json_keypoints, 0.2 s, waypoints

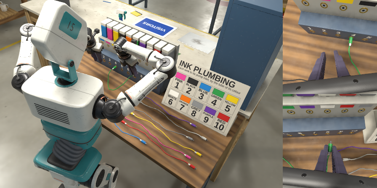R 481 -167 151, 33 -18 -93, -48 -88 0, 13. L 552 120 126, 38 0 -93, 1 -100 1, 26. Base. Camera -601 -587 1071, 69 24 -69, 35 -94 3
{"right": {"points": [442.4, -145.8, 262.2, 489.1, -153.0, 150.7, 473.6, -181.6, 150.8]}, "left": {"points": [506.5, 119.6, 237.3, 552.0, 96.6, 126.3, 551.4, 142.4, 126.0]}, "base": [0.0, 0.0, 0.000]}

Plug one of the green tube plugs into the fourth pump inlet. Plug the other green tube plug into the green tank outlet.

{"right": {"points": [447.9, -133.3, 262.1, 491.9, -145.6, 150.7, 482.5, -163.2, 150.7]}, "left": {"points": [493.8, 149.7, 247.6, 541.1, 134.3, 136.0, 534.1, 179.6, 136.2]}}
